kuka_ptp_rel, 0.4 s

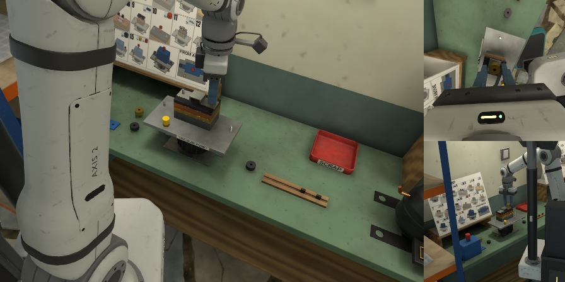R joints -60 11 109 0 60 -111, 287 392 194, 0 0 -100, -15 -99 0, 31. Torso joints 455. Base. Camera 206 -188 648, 11 68 -72, 99 -8 8

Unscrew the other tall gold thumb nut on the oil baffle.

PTP_REL {A1 0.05, A2 -0.25, A3 0.17, A4 0.10, A5 -0.10, A6 48.06}
